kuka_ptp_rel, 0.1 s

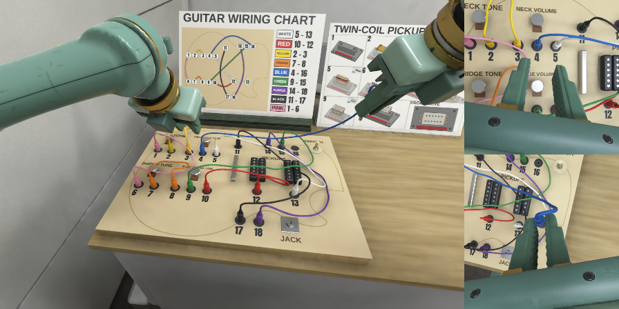R joints 140 56 -102 119 -111 92 -160, 505 -213 232, 48 14 -87, 29 -96 1, 10. L joints 102 33 -76 109 98 -102 88, 578 90 146, 53 -16 -83, -30 -96 0, 26. Torso joints 245. Base. Head 0 41. Camera 191 0 407, 75 0 -66, 0 -100 0

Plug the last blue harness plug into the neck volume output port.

R: GRIP(0.0)
L: PTP_REL {A1 1.00, A2 1.49, A3 1.30, A4 1.34, A5 3.29, A6 -0.29, A7 -3.02}
L: GRIP(31.1)
